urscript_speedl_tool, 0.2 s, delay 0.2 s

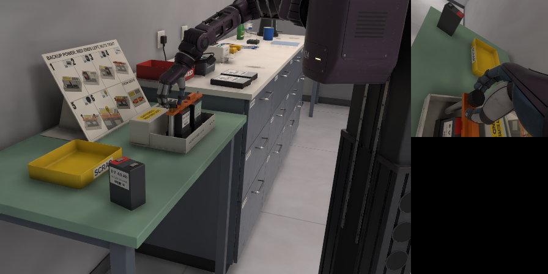R -86 338 1171, 0 100 0, -76 0 -65, 35, tips 13 15 104, 20 63 105, 6 64 106, -9 34 55, -18 33 48. Base. Camera 484, 1 35 94, 100 -4 0

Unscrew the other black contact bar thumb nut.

speedl(in_tool([0.002, 0.008, -0.003, -0.01, -0.02, 1.54]), a=5)
rq_move(144)
set_thumb([0.000, 0.000, 0.000])
set_index([0.000, 0.000, 0.000])
set_middle([0.000, 0.000, 0.000])
set_ring([0.000, 0.000, 0.000])
set_little([0.005, 0.000, 0.005])
set_base([0.000, 0.000, 0.00])
